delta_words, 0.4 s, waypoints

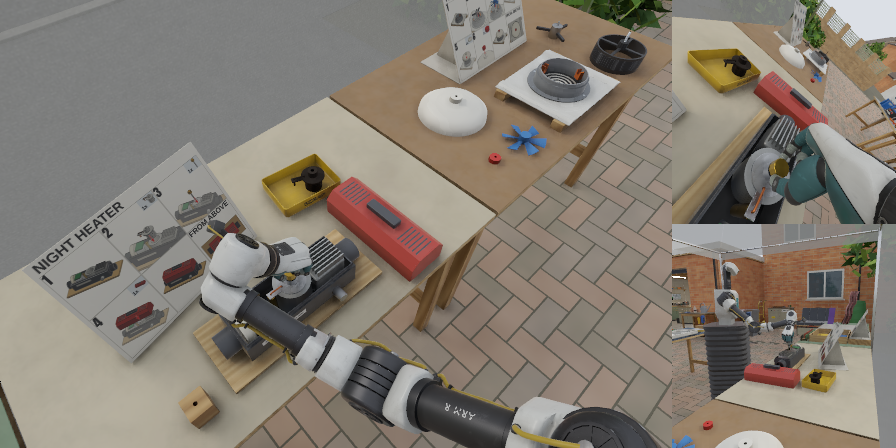R -111 793 461, 0 100 0, 70 0 71, 11, tips 17 29 124, 17 64 126, 7 45 63, -10 43 56, -22 42 51. Base. Camera 931, -1 80 60, 100 1 0

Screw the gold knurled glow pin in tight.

R right 1 cw 1 close 11t501518495i502478492m500500500r500500500l501499501 B500500500
